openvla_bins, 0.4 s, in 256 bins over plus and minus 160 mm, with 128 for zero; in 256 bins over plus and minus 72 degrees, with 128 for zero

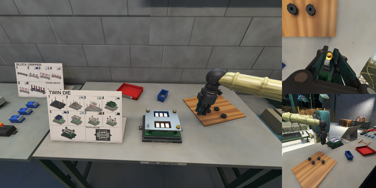R 363 103 734, -1 79 61, -3 61 -79, 17. Base. Camera 660, 0 -79 -62

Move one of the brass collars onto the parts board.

179 156 169 128 128 128 25 128 128 128
